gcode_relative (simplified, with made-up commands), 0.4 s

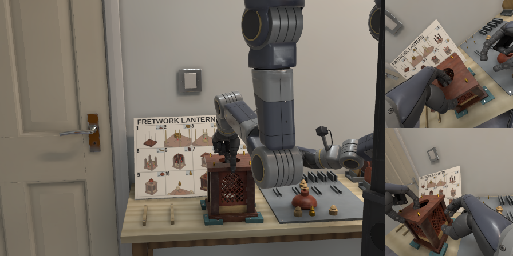R 365 -72 146, 49 70 -53, 87 -44 22, 27, tips 15 26 124, 23 68 126, 6 68 126, -10 40 66, -22 39 60. L 420 58 169, 0 -2 -100, -86 51 -1, 36, tips 16 -20 125, 24 -71 126, 6 -71 125, -10 -43 56, -22 -42 51. Base. Camera -661 887 581, 82 -53 -21, -54 -84 -3

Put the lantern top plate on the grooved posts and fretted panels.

T1 G91 G1 X-14.8 Y-10.0 Z-10.1 A-12.4 B7.2 C1.4 S38.4
T2 G91 G1 X-0.1 Y-0.1 Z15.1 A0.0 B0.0 C0.0 S49.3
T2 M100 (thumb) 0.1 10.6 0.2
T2 M100 (index) 0.1 -9.3 0.2
T2 M100 (middle) 0.2 -10.2 0.3
T2 M100 (ring) 0.1 1.2 2.1
T2 M100 (little) -0.4 1.0 1.1
